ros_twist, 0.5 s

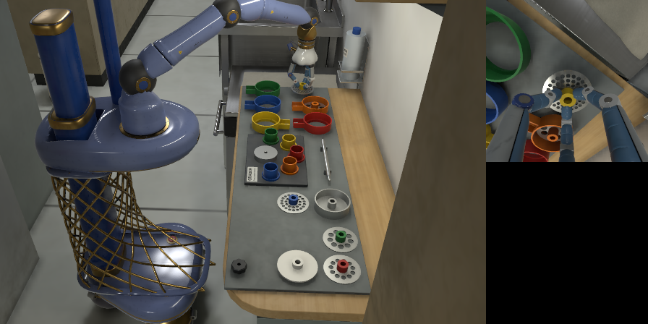R 591 322 917, 0 0 -100, 100 8 0, 20, tips 0 -18 146, 16 9 146, -15 8 146. Base. Camera 430 -1274 1742, -3 80 -60, 100 4 0

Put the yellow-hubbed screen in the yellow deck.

twist: {linear: {x: -0.103, y: -0.179, z: 0.054}, angular: {x: 0.00, y: 0.00, z: 0.00}}
gripper: {position: 0.005}
thumb: {thumb_x: 0.000, thumb_y: 0.002, thumb_z: -0.002}
index: {index_x: -0.005, index_y: -0.003, index_z: -0.003}
middle: {middle_x: 0.006, middle_y: -0.002, middle_z: -0.004}
cmd_vel: {linear: {x: 0.000, y: 0.000}, angular: {z: 0.000}}
